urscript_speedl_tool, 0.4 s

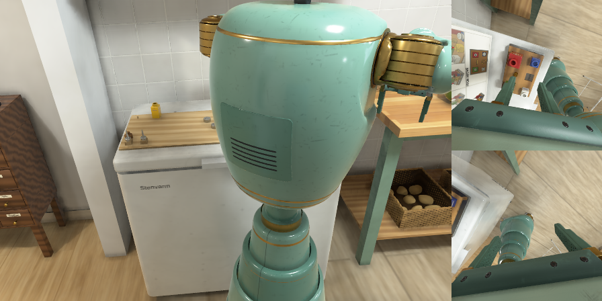R 519 474 952, 0 100 0, 81 0 -58, 110. L 365 450 1216, -1 100 0, 13 0 -99, 46. Base. Camera 673, -2 52 85, 100 4 0

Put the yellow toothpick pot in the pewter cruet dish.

speedl(in_tool([0.000, 0.000, 0.000, 0.00, 0.00, 0.00]), a=5) # right
rq_move(0) # right
speedl(in_tool([-0.145, -0.208, -0.065, -0.01, 0.01, -0.47]), a=5) # left
rq_move(148) # left
set_base([0.000, 0.000, 0.000])
